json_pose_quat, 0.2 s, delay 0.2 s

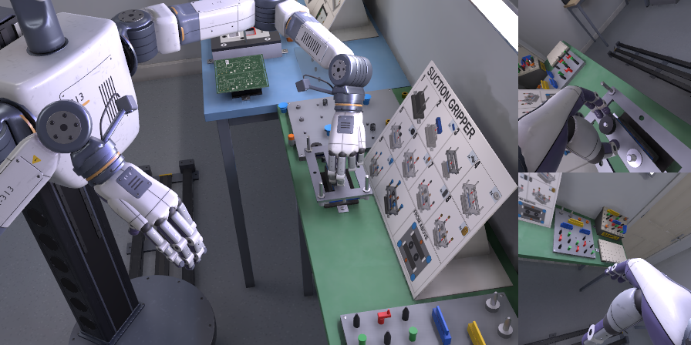R 478 -262 1129, 0 0 -100, 100 0 0, 96, tips 15 -12 123, 21 106 124, 4 106 125, -13 107 122, -28 104 102. L 564 225 898, -1 1 -100, -27 96 1, 44, tips 16 -17 124, 23 -76 125, 6 -77 125, -10 -41 64, -22 -39 57. Base. Camera 934 -709 1754, -40 65 -64, 89 45 -10
{"right": {"position": [0.478, -0.262, 1.129], "rotation": [0.001, -0.707, -0.707, 0.000], "gripper": 0.096, "thumb": [0.015, -0.012, 0.123], "index": [0.021, 0.106, 0.124], "middle": [0.004, 0.106, 0.125], "ring": [-0.013, 0.107, 0.122], "little": [-0.028, 0.104, 0.102]}, "left": {"position": [0.564, 0.225, 0.898], "rotation": [0.003, 0.136, -0.991, -0.004], "gripper": 0.044, "thumb": [0.016, -0.017, 0.124], "index": [0.023, -0.076, 0.125], "middle": [0.006, -0.077, 0.125], "ring": [-0.010, -0.041, 0.064], "little": [-0.022, -0.039, 0.057]}, "base": [0.000, 0.000, 0.000]}

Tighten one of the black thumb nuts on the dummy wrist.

{"right": {"rotation": [0.000, -0.707, -0.707, 0.000]}, "left": {"position": [0.562, 0.224, 0.899], "rotation": [0.001, 0.431, -0.902, -0.003], "gripper": 0.045, "thumb": [0.015, -0.017, 0.124], "ring": [-0.010, -0.041, 0.066], "little": [-0.021, -0.039, 0.059]}}
